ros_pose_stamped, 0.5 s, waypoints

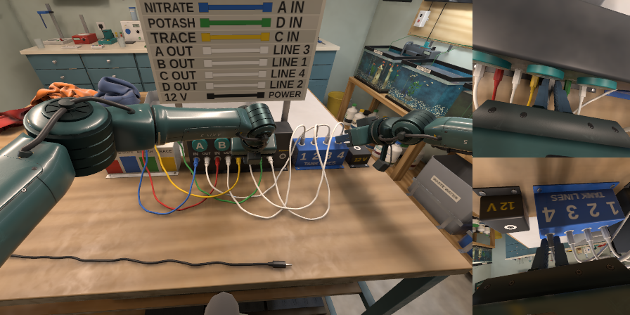R 639 -365 942, 76 20 -62, -26 97 -1, 12. L 592 -71 909, 49 0 -87, 0 -100 0, 12. Base. Camera 113 -4 1299, 78 -4 -62, -6 -100 0
right_pose: {position: {x: 0.6389, y: -0.3655, z: 0.9424}, orientation: {x: -0.118, y: 0.893, z: 0.054, w: 0.431}}
right_gripper: {position: 0.0121}
left_pose: {position: {x: 0.5918, y: -0.0706, z: 0.9092}, orientation: {x: 0.967, y: 0.001, z: 0.256, w: 0.002}}
left_gripper: {position: 0.0121}
base: {forward: 0.0000, left: 0.0000, turn_left: 0.000}

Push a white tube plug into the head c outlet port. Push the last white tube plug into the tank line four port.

right_pose: {position: {x: 0.6397, y: -0.3657, z: 0.9405}, orientation: {x: -0.118, y: 0.894, z: 0.054, w: 0.429}}
right_gripper: {position: 0.0271}
left_pose: {position: {x: 0.5936, y: -0.0702, z: 0.9096}, orientation: {x: 0.966, y: 0.001, z: 0.257, w: 0.002}}
left_gripper: {position: 0.0274}
base: {forward: 0.0000, left: 0.0001, turn_left: 0.000}
